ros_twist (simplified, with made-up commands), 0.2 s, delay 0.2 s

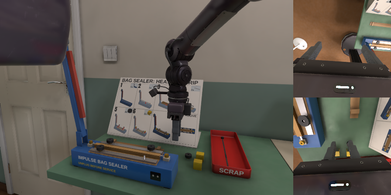R 476 -239 95, 0 1 -100, 100 3 0, 33. L 494 288 402, 0 0 -100, 0 -100 0, 110. Base. Camera -130 -349 341, 92 33 -18, 34 -94 0

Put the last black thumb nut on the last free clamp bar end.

right_twist: {linear: {x: 0.041, y: -0.062, z: -0.090}, angular: {x: 0.00, y: 0.00, z: 0.00}}
right_gripper: {position: 0.033}
left_twist: {linear: {x: 0.000, y: 0.000, z: 0.000}, angular: {x: 0.00, y: 0.00, z: 0.00}}
left_gripper: {position: 0.110}
cmd_vel: {linear: {x: 0.000, y: 0.000}, angular: {z: 0.00}}
